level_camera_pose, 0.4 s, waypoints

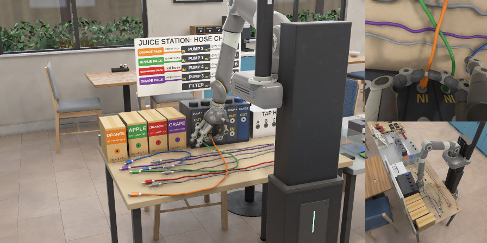R 130 661 1861, -15 99 8, -90 -10 -42, 6, tips 0 -16 158, 30 95 177, 0 13 162, -30 95 177. Base. Camera 1508, -1 29 96, 100 2 0
R533665715485599508410490458006t500500500i500500500m500500500r500500500 B500500500

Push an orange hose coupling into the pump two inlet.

R533664717482597513412490453000t500515491i500499500m500474482r500499500
